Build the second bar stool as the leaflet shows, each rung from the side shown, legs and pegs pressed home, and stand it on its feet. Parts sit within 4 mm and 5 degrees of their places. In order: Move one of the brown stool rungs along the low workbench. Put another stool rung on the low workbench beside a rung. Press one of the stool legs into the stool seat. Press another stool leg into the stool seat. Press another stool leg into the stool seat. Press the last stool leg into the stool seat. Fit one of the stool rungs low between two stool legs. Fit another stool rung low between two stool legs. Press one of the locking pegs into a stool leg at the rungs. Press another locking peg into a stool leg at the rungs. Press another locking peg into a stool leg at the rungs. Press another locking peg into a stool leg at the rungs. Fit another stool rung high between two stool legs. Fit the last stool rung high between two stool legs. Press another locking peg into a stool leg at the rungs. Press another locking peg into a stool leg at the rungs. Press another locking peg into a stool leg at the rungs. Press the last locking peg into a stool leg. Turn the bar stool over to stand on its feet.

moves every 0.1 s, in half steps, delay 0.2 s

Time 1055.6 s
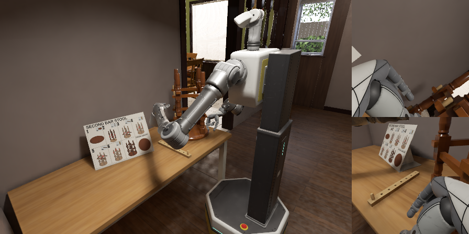C523 R553671589481582445406501533013t515530634i516572635m507547580r489543571e648608667 L476621597565501576576500435013t515470634i516428636m507453580r489456571e494611462

R423512440
R420512443e406538460
R416512444e403530457
R416514444e407528452
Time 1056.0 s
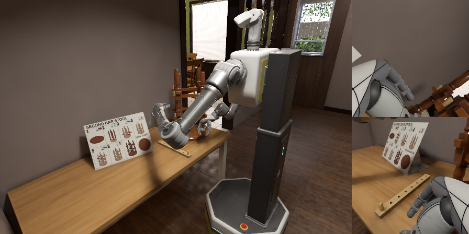C523 R537674577481582446406500534013t515530634i516572635m507547580r489543571e629618659 L476621597565501576576500435013t515470634i516428636m507453580r489456571e494611462

R420514443e417528445
R426512437501502501500e423526440
R437514444503502503500e437524441
R454524458e459522451
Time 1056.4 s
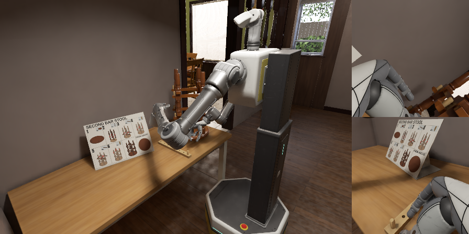C523 R519677564481582446406500534013t515530634i516572635m507547580r489543571e611624648 L476621597565501576576500435013t515470634i516428636m507453580r489456571e494611462

R473532476e483520462
R491534490e500516473
R500528497e507512483
hold
